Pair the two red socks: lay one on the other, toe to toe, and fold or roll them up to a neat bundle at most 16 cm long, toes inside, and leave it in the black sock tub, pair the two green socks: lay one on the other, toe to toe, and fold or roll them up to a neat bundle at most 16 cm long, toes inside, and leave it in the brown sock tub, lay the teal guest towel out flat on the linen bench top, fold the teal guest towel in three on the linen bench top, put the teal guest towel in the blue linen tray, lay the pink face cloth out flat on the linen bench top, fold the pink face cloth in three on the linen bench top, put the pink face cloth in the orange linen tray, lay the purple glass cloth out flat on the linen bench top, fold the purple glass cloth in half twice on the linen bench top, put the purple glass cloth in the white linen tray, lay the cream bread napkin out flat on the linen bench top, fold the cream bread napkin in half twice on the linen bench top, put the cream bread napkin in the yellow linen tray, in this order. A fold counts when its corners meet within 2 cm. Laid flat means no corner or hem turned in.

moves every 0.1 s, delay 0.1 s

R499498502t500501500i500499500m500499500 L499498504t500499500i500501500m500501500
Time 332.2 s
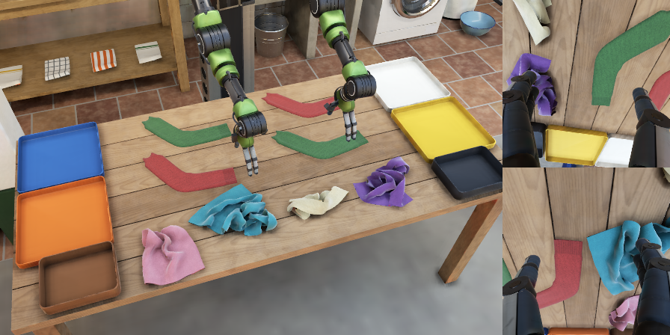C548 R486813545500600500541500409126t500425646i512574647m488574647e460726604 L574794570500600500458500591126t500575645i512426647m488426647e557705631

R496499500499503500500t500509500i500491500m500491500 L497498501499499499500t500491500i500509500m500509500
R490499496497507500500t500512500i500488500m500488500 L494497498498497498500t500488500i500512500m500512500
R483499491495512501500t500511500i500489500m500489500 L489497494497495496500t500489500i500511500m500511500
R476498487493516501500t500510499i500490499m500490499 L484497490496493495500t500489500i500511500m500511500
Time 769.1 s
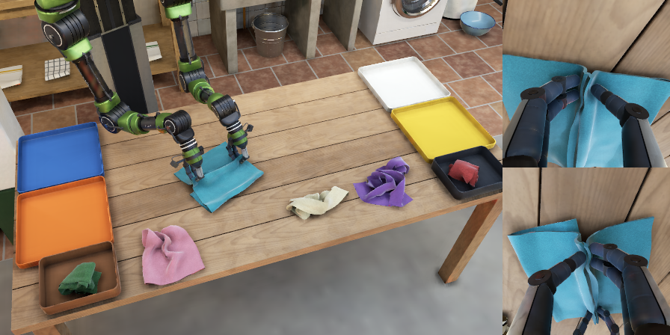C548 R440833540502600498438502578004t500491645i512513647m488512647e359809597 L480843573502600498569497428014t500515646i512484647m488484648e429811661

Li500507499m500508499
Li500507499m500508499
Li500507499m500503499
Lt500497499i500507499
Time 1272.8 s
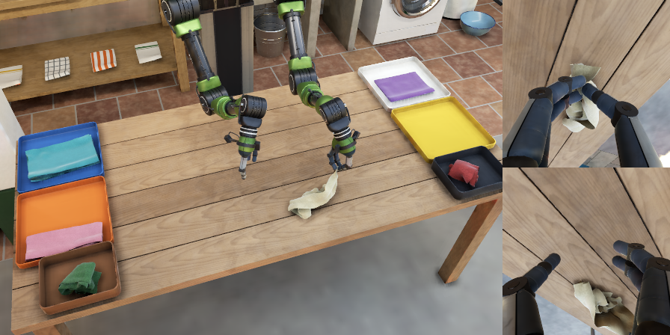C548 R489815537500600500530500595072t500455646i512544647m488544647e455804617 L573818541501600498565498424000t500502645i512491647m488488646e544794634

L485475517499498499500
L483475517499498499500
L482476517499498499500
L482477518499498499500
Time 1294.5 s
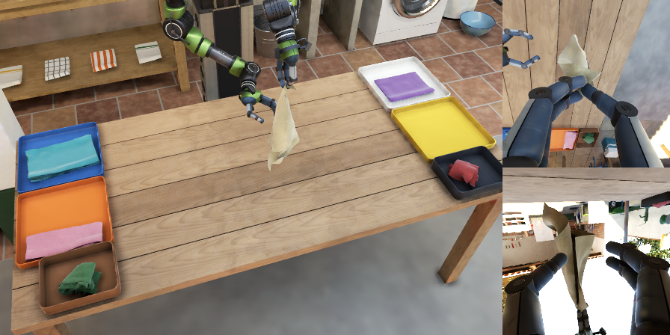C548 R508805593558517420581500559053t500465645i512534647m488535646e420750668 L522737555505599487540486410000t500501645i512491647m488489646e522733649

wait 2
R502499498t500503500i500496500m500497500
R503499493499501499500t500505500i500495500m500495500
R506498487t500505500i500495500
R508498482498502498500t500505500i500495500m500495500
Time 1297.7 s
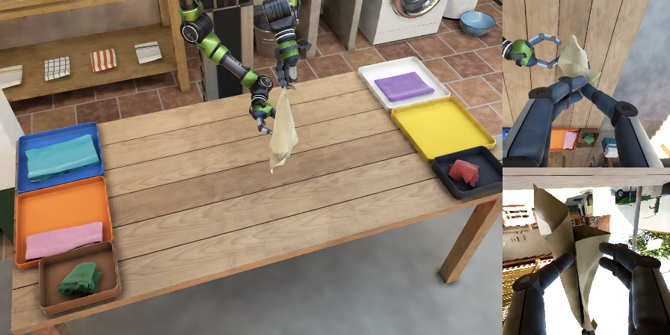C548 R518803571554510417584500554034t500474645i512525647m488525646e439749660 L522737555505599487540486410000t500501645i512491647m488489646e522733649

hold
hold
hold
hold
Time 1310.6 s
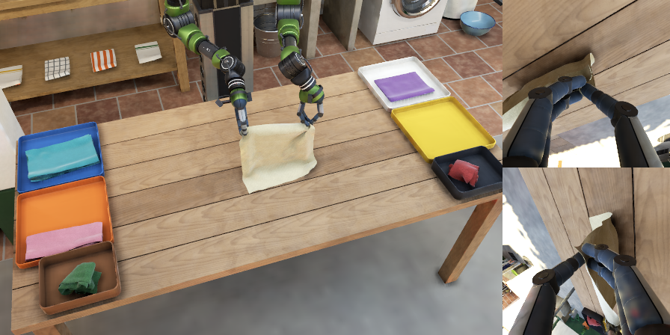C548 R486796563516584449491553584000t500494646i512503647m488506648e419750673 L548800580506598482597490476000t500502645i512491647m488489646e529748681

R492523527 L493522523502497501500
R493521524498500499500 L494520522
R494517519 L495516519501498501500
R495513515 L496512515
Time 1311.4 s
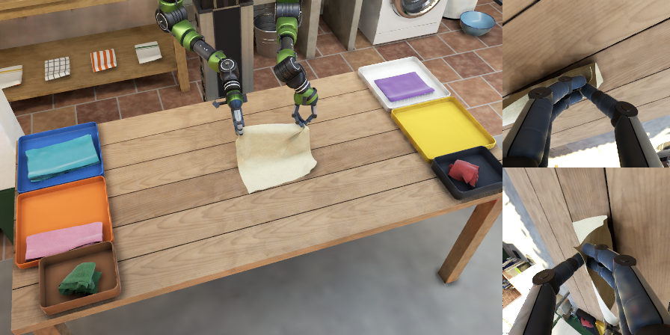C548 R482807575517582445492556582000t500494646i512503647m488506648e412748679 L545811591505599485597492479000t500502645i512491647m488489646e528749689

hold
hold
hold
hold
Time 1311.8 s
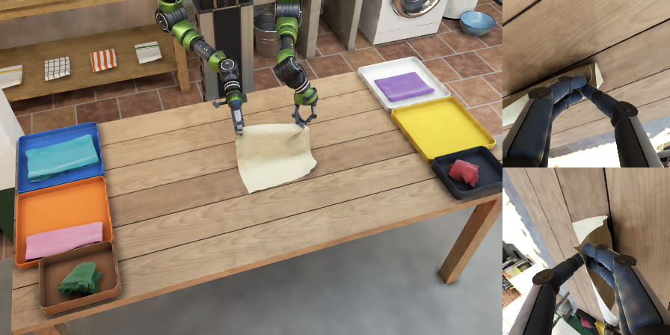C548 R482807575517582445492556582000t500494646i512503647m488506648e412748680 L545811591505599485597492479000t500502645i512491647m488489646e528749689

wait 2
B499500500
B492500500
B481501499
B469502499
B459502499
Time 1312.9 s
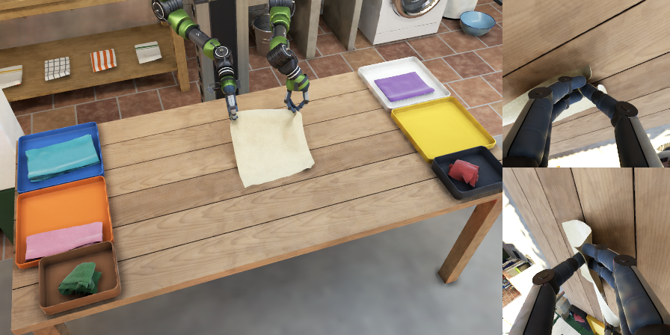C548 R474807600517582445492556582000t500494646i512503647m488506648e404748704 L537811615505599485597492478000t500502645i512491647m488489646e522749714

B436503499
B439503499
B443503498
B450503498
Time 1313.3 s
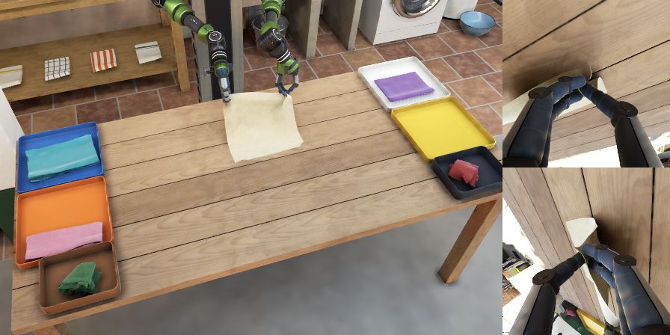C548 R466807626517582445493557582000t500494646i512503647m488506648e397748731 L529811642504599485597492478000t500502645i512491647m488489646e514749740

B458502499
B469502500
B480501500
B491500499
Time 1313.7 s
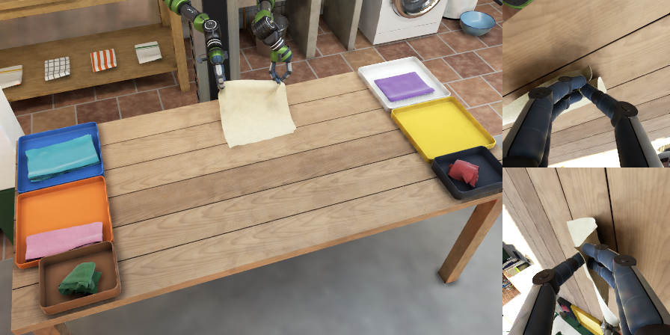C548 R461806645517582445493557582000t500494646i512503647m488506648e393748749 L524810660505599484597492478000t500502645i512491647m488489646e509749758

hold
hold
hold
hold
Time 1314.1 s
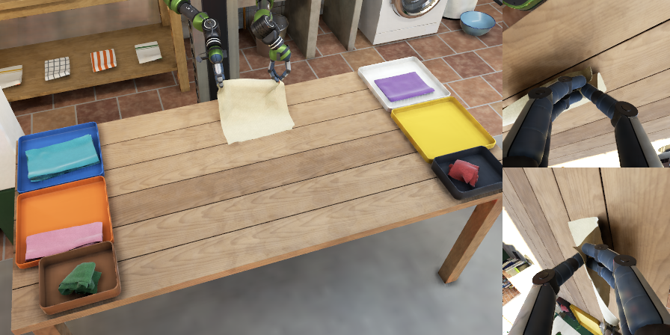C548 R460807646517582445493556582000t500494646i512503647m488506648e392748752 L523811661504599485597492477000t500502645i512491647m488489646e508749760

hold
hold
hold
hold
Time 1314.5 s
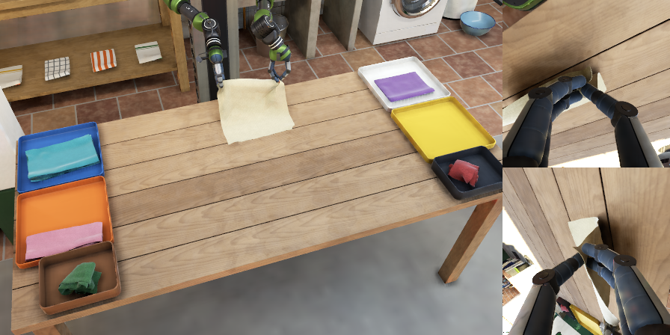C548 R460807647517582445493557582000t500494646i512503647m488506648e392748752 L523811662504599485597492477000t500502645i512491647m488489646e509749760

R499504502499500500500 L499504503501499500500
R498508507 L498508508501497501500
R496514514497499499500 L496514514502495501500
R495518518496499498500 L495518518502493501500
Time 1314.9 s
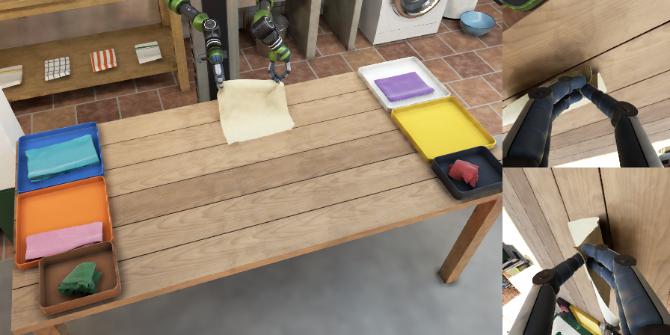C548 R460808647516582445493557582000t500494646i512503647m488506648e392748752 L523812662504599486597493478000t500502645i512491647m488489646e508749760

R494521520496499498500 L494521520503492501500
R494522520496499498500 L494523520503492502500
R494524520496498499500 L494523519503492502500
R494524520495498499500 L494524519503492502500
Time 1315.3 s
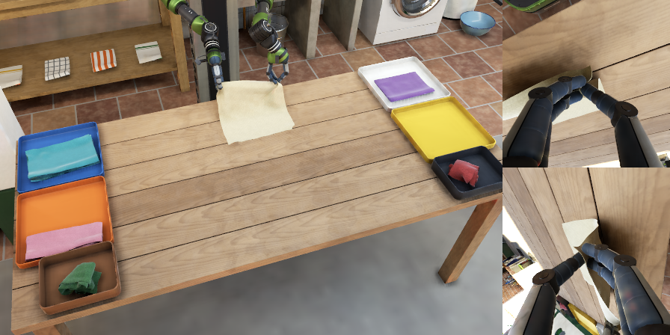C548 R458814653518579442493560580000t500494646i512503647m488506648e388748754 L521818668504599488599494486000t500502645i512491647m488489646e508749761

R495525520496499499500 L494523519503492502500
R495524520496499499500 L494524519504491502500
R494525520497500499500 L494524519504491502500
R494525519497500499500 L494524518504491502500
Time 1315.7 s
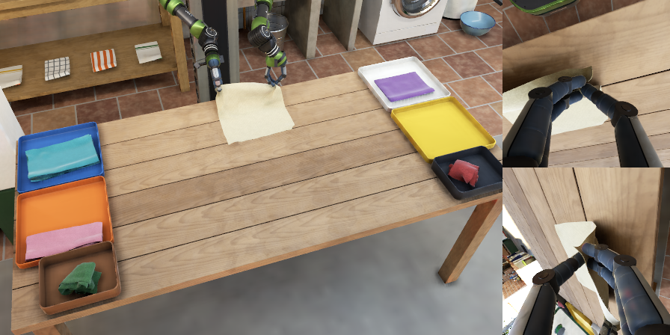C548 R456822659520576438493564577000t500494646i512503647m488506648e386747754 L519826674502600492600497495000t500502645i512491647m488489646e508749762

R494525519497500499500 L495523518504492502500
R495525518497500499500 L495522518504492502500
R495523517497500499500 L495520517504492501500
R495521516497500499500 L495517516504492501500
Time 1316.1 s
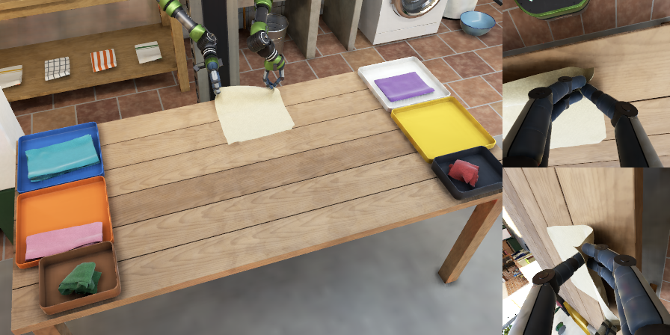C548 R454830664521574436494567574000t500494646i512503647m488506648e386747752 L517834679501600497600499504000t500502645i512491647m488489646e508749761

R496517514497500499500 L496513513503493501500
R497513511497500499500 L497509511503494501500
R498508507 L498505507
L499502504
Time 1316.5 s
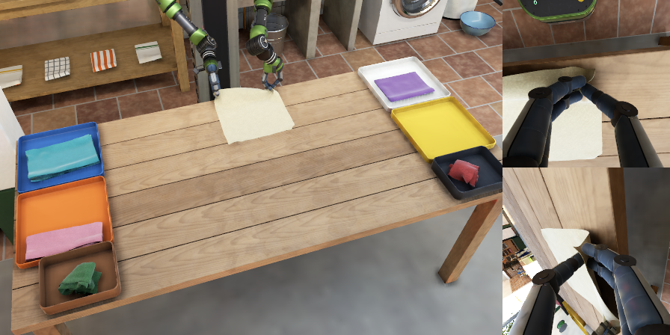C548 R453836669522571433495569572000t500494646i512503647m488506648e387748749 L516839684500600501599500513000t500502645i512491647m488489646e508749760

hold
hold
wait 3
L500500500
hold
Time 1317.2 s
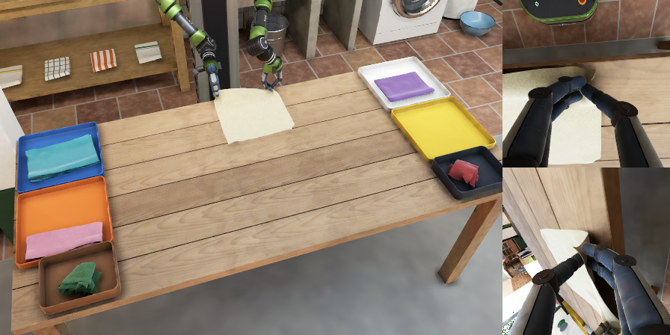C548 R453837669522570433495570571000t500494646i512503647m488506648e388748748 L516840684500600502599500514000t500502645i512491647m488489646e508749759

hold
hold
R500501502 L500501501
R499504502 L500504501
R499506503 L500508501
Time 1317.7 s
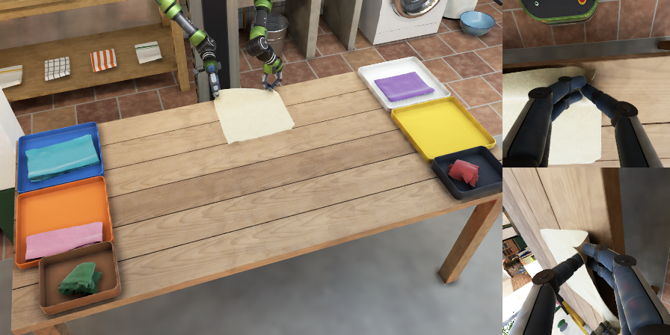C548 R453837669522570433495570571000t500494646i512503647m488506648e388748748 L516840684500600502599500514000t500502645i512491647m488489646e508749759

R499508503 L501510501
R500507503 L501509500
R500506502 L501507501
L500504501499500500500
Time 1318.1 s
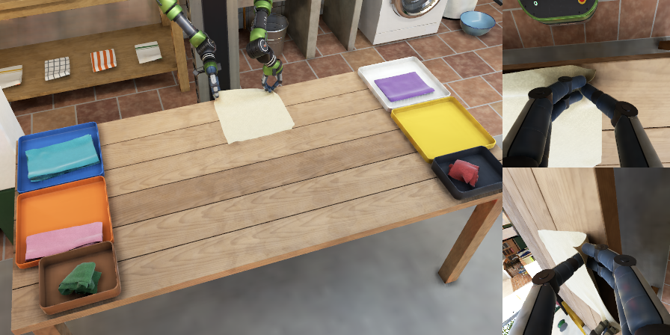C548 R453840670522570432495570571000t500494646i512503647m488506648e389748747 L516843684500600502599500514000t500502645i512491647m488489646e507749758

hold
hold
hold
hold
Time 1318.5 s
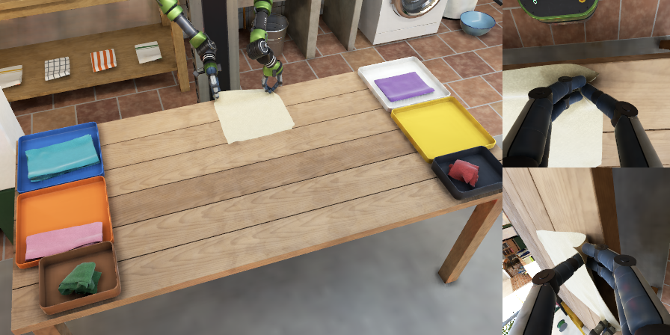C548 R453841670522570432495570571000t500494646i512503647m488506648e390749747 L516844684500600501599500514000t500502645i512491647m488489646e507749757

R500500501
Rt500505496i500498497m500496497 Lt500498498i500504498m500502499
Rt500494499i500508499m500506499 Lt500506500i500499499m500500501
Rt500486499i500515499m500512499 Lt500512501i500496500m500498501
Rt500485500i500516500m500514500 Lt500512501i500495500
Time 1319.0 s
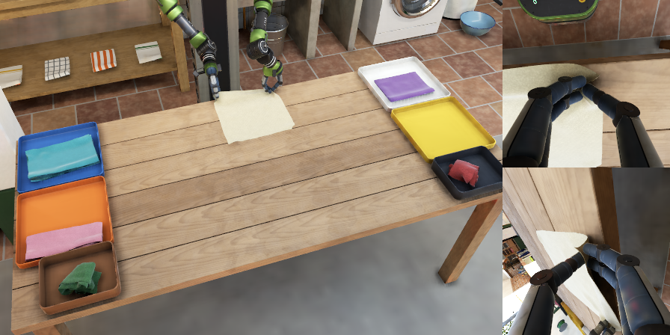C548 R453841670522570433495570571000t500492645i512506646m488508646e390749747 L516844684500600501599500514000t500505645i512491646m488489646e507749757

Rm500510500
Rt500496500i500505500 Lt500503500
Rm500501500
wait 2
Lt500515500
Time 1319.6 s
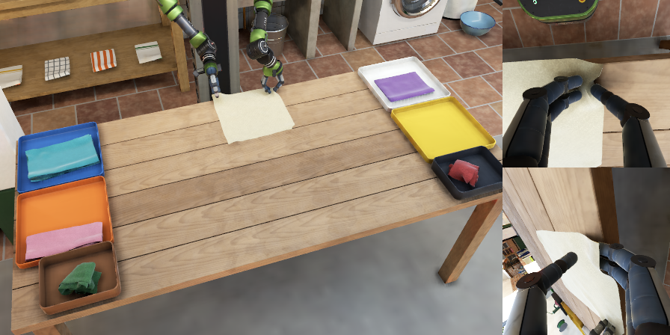C548 R453841670522570433495570571023t500479645i512519646m488519646e390749747 L516844684500600501599500514010t500515646i512486646m488487646e507749757

hold
Lt500515500
Lt500509500
hold
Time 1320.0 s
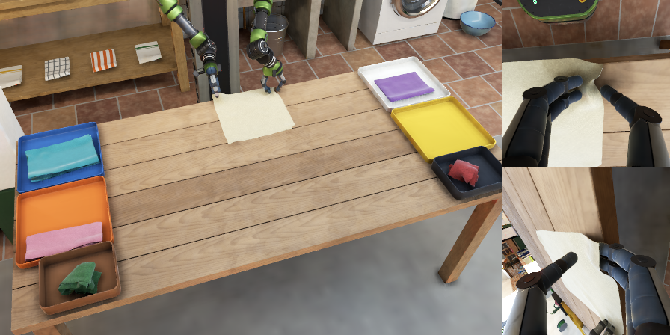C548 R453841670522570433495570571023t500479645i512519646m488519646e390749747 L516844684500600501599500514026t500530646i512486646m488487646e507749757

hold
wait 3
R498499504 L500498501500499500500
R497499508 L499496500
R495498514 L498493500500497500500
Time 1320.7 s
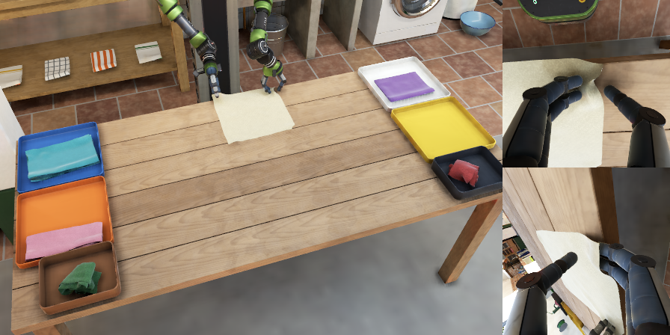C548 R453841670522570433495570571023t500479645i512519646m488519646e390749747 L516844684500600501599500514029t500533646i512486646m488487646e507749757

R494497518 L498492500500497500500
R493495520 L497491500500497500500
R494493520 L497490500500497500500
R494490519 L497490500500497500500
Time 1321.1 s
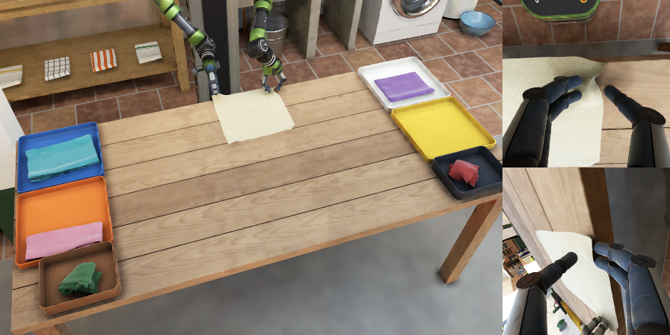C548 R451840675522570433495570571023t500479645i512519646m488519646e386748747 L515842684500600501599500517029t500533646i512486646m488487646e507749758

R495489517 L497491500500497500500
R496489514 L497493500
R497491510 L498495500
R498494507 L499497501500499500500
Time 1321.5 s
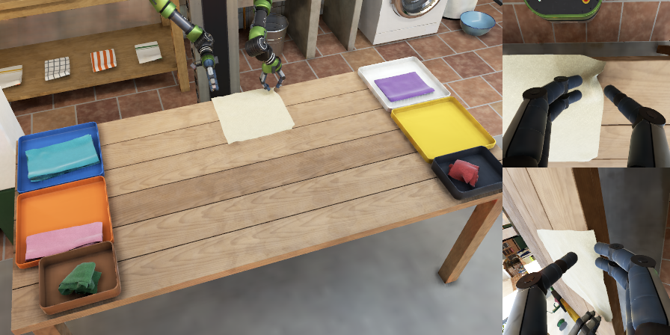C548 R449837680522570432495570571023t500479645i512519646m488519646e380747746 L514839684500600501598500520029t500533646i512486646m488487646e507749758

hold
hold
hold
hold
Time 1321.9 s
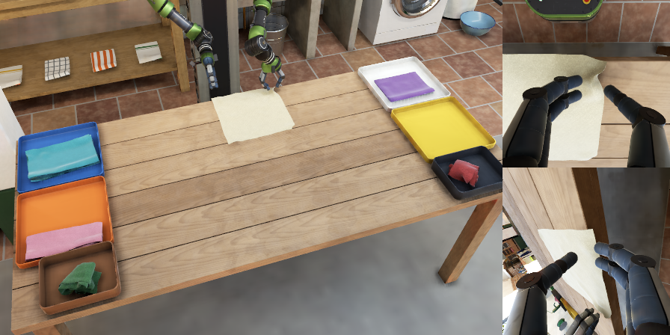C548 R449836682522570433495570571023t500479645i512519646m488519646e378746745 L514838684500600501598500521029t500533646i512486646m488487646e507749758

hold
hold
R501500501
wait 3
L499501502499497501500t500495500i500503500m500502500
L497503503499494502500t500487500
L496507504498490502500
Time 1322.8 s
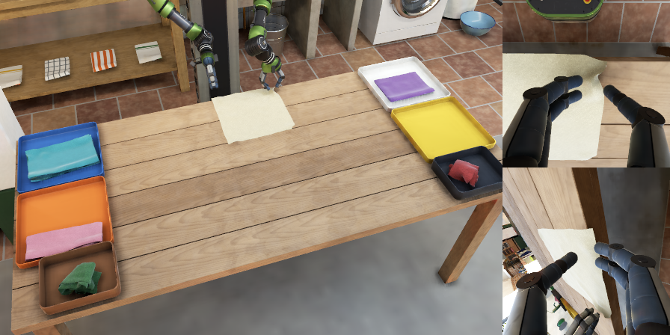C548 R449836682522570433495570571023t500479645i512519646m488519646e378746745 L514838684499600501597501523026t500531646i512487646m488488646e507749758

L495510504498488503500t500487499
L496513504498490502500t500493500
L498514503t500494497i500506498m500506498
L499513502t500497500i500500501m500501500
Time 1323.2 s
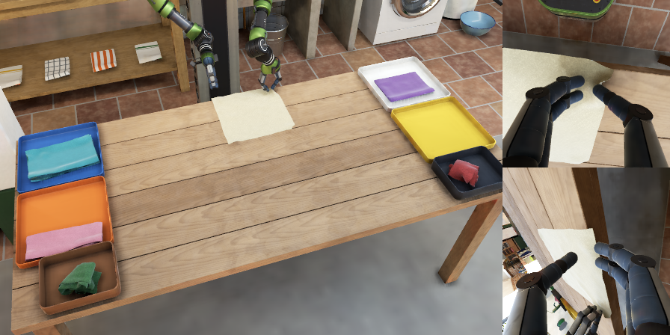C548 R449836682522570433495570571023t500479645i512519646m488519646e378746745 L512842685497600499594504533011t500517645i512489646m488489646e507749757

L499510501t500496500i500499500m500499500
L500506501t500498501
Lt500499500i500501500m500500501
Lt500493496i500509497m500508497
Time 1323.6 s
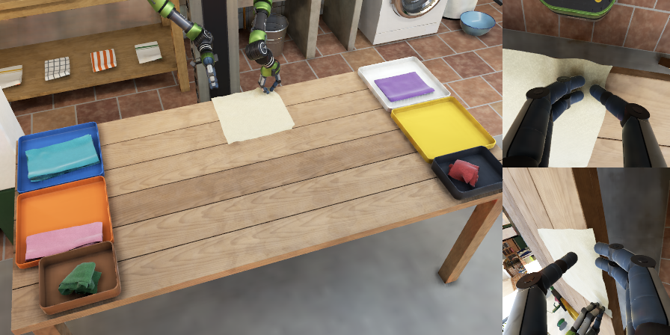C548 R449836682522570433495570571023t500479645i512519646m488519646e378746745 L512845685497600498594504535006t500513645i512490646m488490646e507748755

Lt500486493i500514494m500514494
Lt500484493i500514494m500514494
Lt500491496i500509497m500508497
Lt500507505i500491504m500491504
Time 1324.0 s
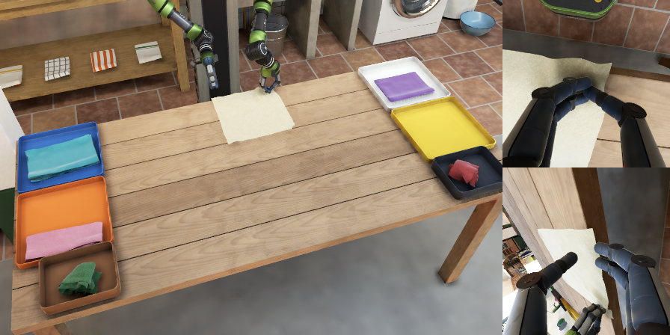C548 R449836682522570433495570571023t500479645i512519646m488519646e378746745 L512845685496600498594504535000t500505641i512498643m488498643e507748755

R500499501 Li500491503m500491503
Li500490503
Lt500505503i500493502
Lt500505502i500495501
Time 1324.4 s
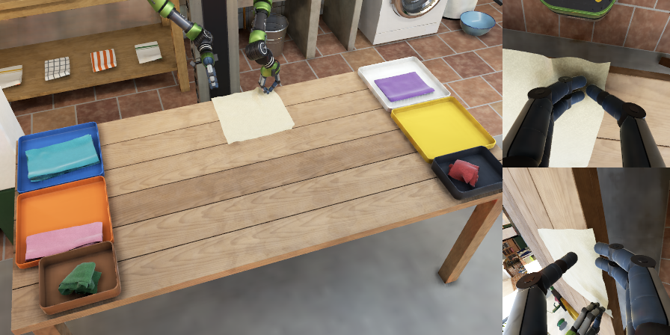C548 R449836682522570433495570571023t500479645i512519646m488519646e378746745 L512845685496600498594504535001t500508644i512491646m488490646e507748755

Lt500506502i500496501
Lt500506502
Lt500510501
Lt500515501
Lt500515501
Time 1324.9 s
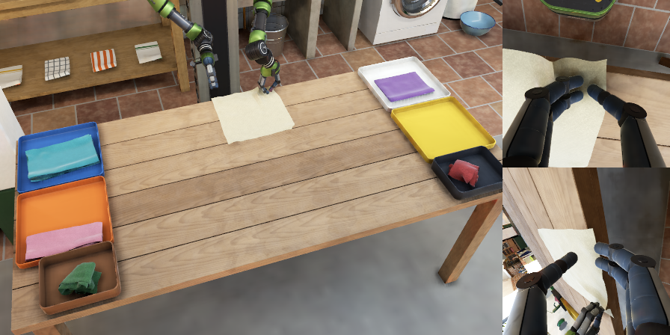C548 R449836682522570433495570571023t500479645i512519646m488519646e378746745 L512845684496600498594504535005t500511645i512488647m488489646e507748755

Lt500517501
Lt500516501
hold
hold
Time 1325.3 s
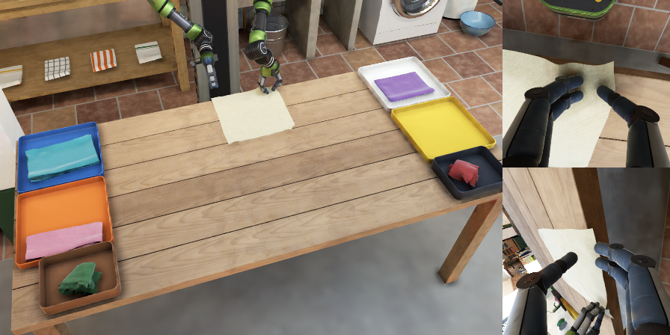C548 R449836682522570433495570571023t500479645i512519646m488519646e378746745 L512845684497600498594504535019t500525644i512488647m488489646e507748755

L500502502500500501500
hold
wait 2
R500498503502503495500 L501495504498501501500t500498501i500485499m500483500
R499495504504507490500 L500487505496503501500
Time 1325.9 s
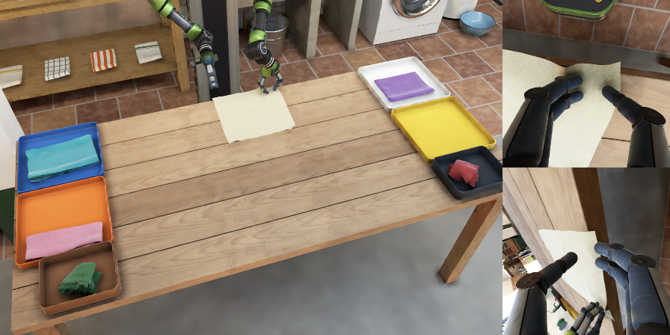C548 R449836682522570433495570571023t500479645i512519646m488519646e378746745 L512844684496600498594504534025t500530644i512487647m488489646e507748755

R498490504508513483500 L501479503493505501500t500497501
R497486503512517478500 L502473500492507502500t500499500i500494500
R497483502514520475500 L503472496492508502500
R497482501514522473500 L504473493493508501500
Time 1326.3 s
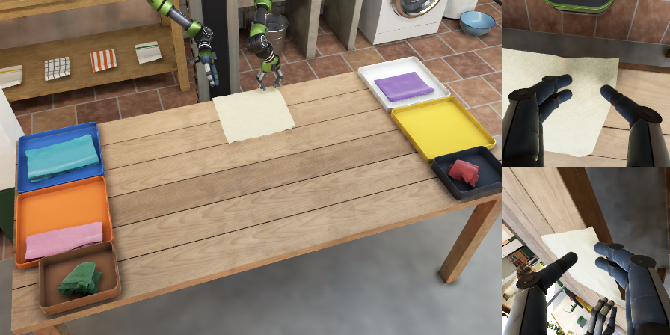C548 R448833683526572436518561577023t500479645i512519646m488519646e375745745 L512838685494599492595508529038t500528645i512473646m488473646e508749763

R497482500514523473500 L505474490494508501500
R497482500514523473500 L506475488495508500500
R498482500514523473500 L507476483496508500500
R498482500514524473500 L507476480496508500500
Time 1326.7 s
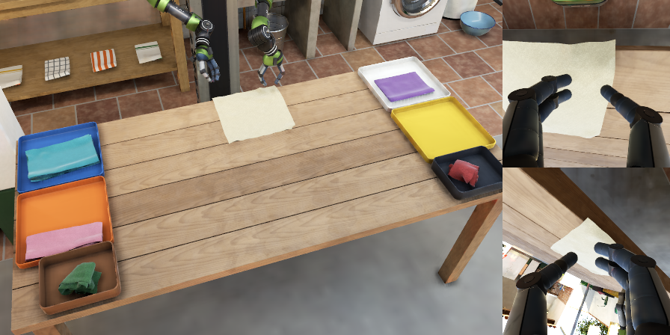C548 R447827683533574441553538576023t500479645i512519646m488519646e371744748 L514830681493599486598510519039t500528645i512472646m488473646e509750768

R498483500514524473500 L508477477497508499500
R498483500514524473500 L508478475497508499500
R498482501514525474500 L508479473498508498500
R499482501514525474500 L507479472498508498500
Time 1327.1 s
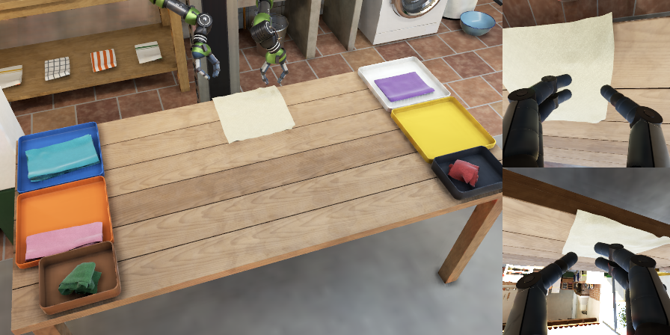C548 R447822683539572443578506562023t500479645i512519646m488519646e368742753 L517823673492598483599510510039t500528645i512472646m488473646e509750766

R500482501514525474500 L507480472499508498500
R500482500513525474500 L507481472499508498500
R500482500513525474500 L508482472500508497500
R501482499513526475500 L507482472500509497500
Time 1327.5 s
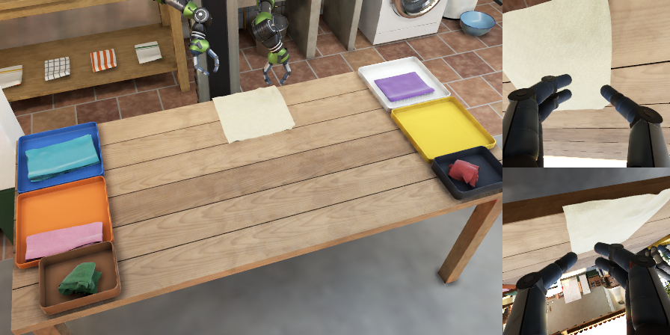C548 R447816682544569442589474536023t500479645i512519646m488519646e367741758 L519817664492598483600508501039t500528645i512472646m488473646e509749760

R501482499513526475500 L507483472501509497500
R501482499513526475500 L506483472501509497500
R502482499514526475500 L506484471502509497500
R502482498514526475500 L506484470503509496500
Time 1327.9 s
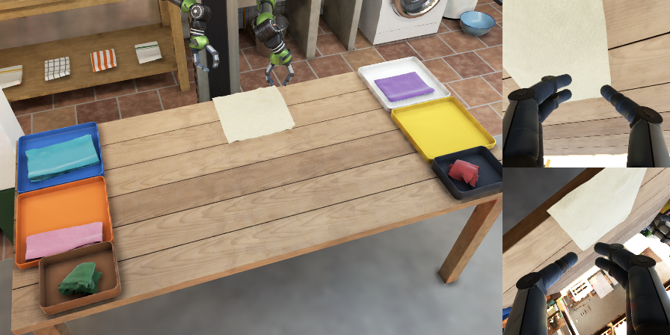C548 R447810682545565439584446505023t500479645i512519646m488519646e368740763 L521811655494599485599505491039t500528645i512472646m488473646e509748752

R503482498514526475500 L507484469504509496500
R503482498513526475500 L507485468504510496500
R504481497514526475500 L507485467506510496500
R504482497513525475500 L507486467507510496500
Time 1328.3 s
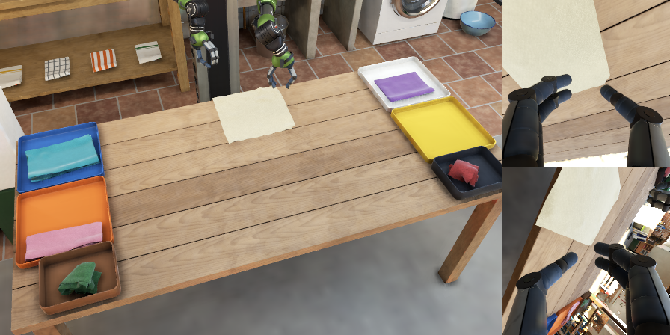C548 R448805681544563436563427472023t500479645i512519646m488519646e371739768 L523807645497599490598501481039t500528645i512472646m488473646e509744741

R504484497512521479500 L506489472507508497500
R503488498509516484500 L504492478506506498500
R502492499506510490500 L502495487504504498500
L501496494502502499500
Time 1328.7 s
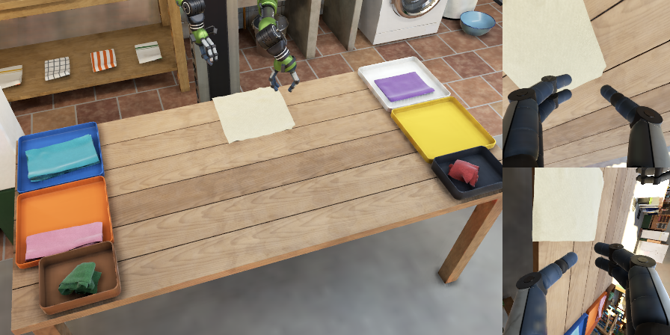C548 R449800680543561434537421451023t500479645i512519646m488519646e375739772 L525804636499600498596500472039t500528645i512472646m488473646e509739729

hold
hold
hold
L500500501
